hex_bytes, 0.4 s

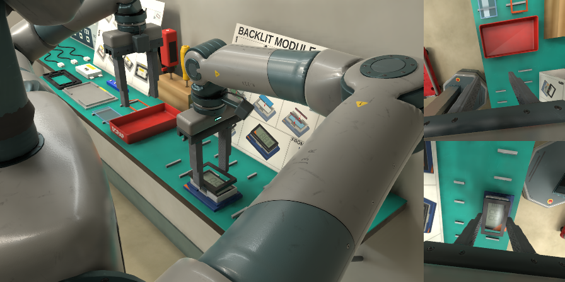R -8 498 717, 0 99 11, -77 7 -63, 59. L -181 403 908, 0 100 0, 78 0 63, 70. Camera 550, -1 50 86, 100 1 0

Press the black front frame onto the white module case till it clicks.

8158058618008008019C37FF801800800800801740
